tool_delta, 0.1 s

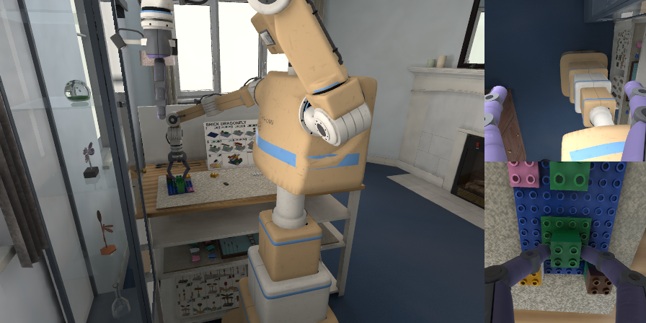R -333 580 1311, -1 100 1, -95 -1 -30, 32, tips 0 -24 146, 0 24 146. L -171 96 591, -4 100 -1, -24 0 97, 126, tips 0 75 146, 0 -74 147. Base. Camera 641, 0 35 94, 100 1 0

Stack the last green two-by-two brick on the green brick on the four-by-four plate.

R500500500500500500510t500495500i500505500 L500500500 B500500500
